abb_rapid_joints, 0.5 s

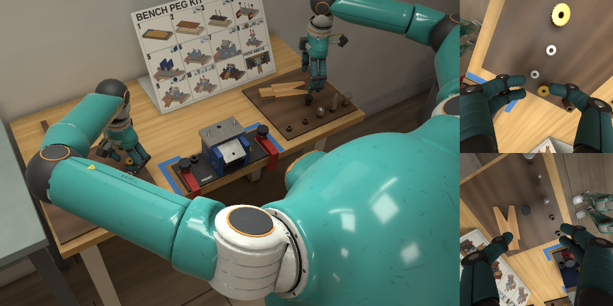R joints 77 68 -56 92 87 -92 -118, 515 -308 142, 0 0 -100, -93 38 0, 76, tips 0 -47 146, 12 46 147, -12 46 147. L joints 89 57 -84 80 -89 73 72, 553 245 58, 1 1 -100, 87 50 1, 32, tips 0 27 130, 12 -22 130, -12 -22 130. Torso joints 461. Base. Camera -182 425 934, 54 -37 -75, -53 -85 3
T_ROB_R: MoveAbsJ [76.7,68.4,-56.4,91.9,86.8,-92.1,-118.1], vmax, fine, tool0;
T_ROB_R: g_MoveTo 76.1;
T_ROB_R: Set_thumb [0.0,-47.3,145.8];
T_ROB_R: Set_index [11.5,45.9,146.6];
T_ROB_R: Set_middle [-11.5,45.8,146.9];
T_ROB_L: MoveAbsJ [88.9,56.9,-84.2,80.4,-88.8,73.5,72.5], vmax, fine, tool0;
T_ROB_L: g_MoveTo 32.2;
T_ROB_L: Set_thumb [0.0,26.8,129.8];
T_ROB_L: Set_index [11.5,-22.4,130.4];
T_ROB_L: Set_middle [-11.5,-22.5,130.5];
Set_torso [460.6];
Set_base [0.0,0.0,0.0];

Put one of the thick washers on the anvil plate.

T_ROB_R: MoveAbsJ [76.7,68.5,-56.4,92.0,86.8,-92.1,-118.1], vmax, fine, tool0;
T_ROB_R: g_MoveTo 76.6;
T_ROB_R: Set_thumb [0.0,-46.9,145.8];
T_ROB_R: Set_index [11.5,46.2,146.6];
T_ROB_L: MoveAbsJ [86.7,54.5,-86.5,77.4,-89.0,69.5,72.4], vmax, fine, tool0;
T_ROB_L: g_MoveTo 29.1;
T_ROB_L: Set_thumb [0.0,23.7,129.3];
T_ROB_L: Set_index [11.5,-22.0,130.4];
T_ROB_L: Set_middle [-11.5,-23.0,130.7];
